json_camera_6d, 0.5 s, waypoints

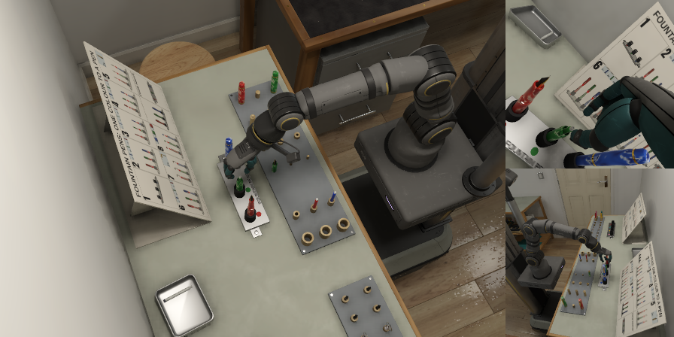R -31 10 1285, -3 43 90, -92 34 -19, 14, tips 13 21 104, 13 58 106, 6 36 62. Base. Camera 2148, 3 -43 -90
{"arm": {"position": [-0.031, 0.010, 1.285], "rotation": [0.385, 0.839, -0.386, -0.922, 0.337, -0.189], "gripper": 0.014, "thumb": [0.013, 0.021, 0.104], "index": [0.013, 0.058, 0.106], "middle": [0.006, 0.036, 0.062]}, "base": [0.000, 0.000, 0.000]}

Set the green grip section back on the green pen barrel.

{"arm": {"position": [-0.031, 0.010, 1.284], "rotation": [0.385, 0.839, -0.385, -0.922, 0.336, -0.189], "gripper": 0.072, "thumb": [0.013, -0.009, 0.104], "index": [0.015, 0.087, 0.104], "middle": [0.002, 0.076, 0.105]}, "base": [0.000, 0.000, 0.000]}
